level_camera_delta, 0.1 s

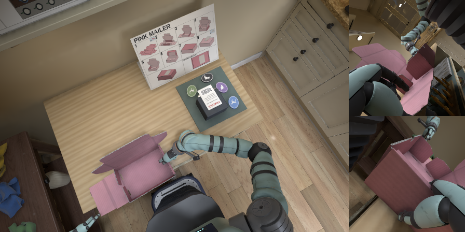R -29 1055 75, -7 100 -4, -87 -8 -48, 6, tips 13 43 103, 18 60 104, 4 62 104. L -356 1037 -190, 39 81 43, -56 58 -59, 32, tips 13 -8 105, 13 -70 105, 5 -37 62. Base. Camera 1940, 0 96 27, 100 0 0

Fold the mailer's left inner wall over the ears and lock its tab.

R500508499500500499494t501511495i500496499m500499500 L485523486503504495499t500500500i500501500m500500499 B500500500
